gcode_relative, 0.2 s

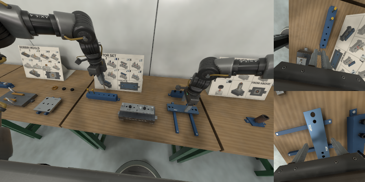R 519 -283 72, 0 0 -100, 100 -5 0, 76. L 546 257 219, 0 0 -100, 100 -5 0, 13. Base. Camera 131 7 578, 69 6 -72, 9 -100 0

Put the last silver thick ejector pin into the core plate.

T2 G91 G1 X-15.8 Y-36.5 Z-0.3 A0.0 B0.0 C0.0 S10.6
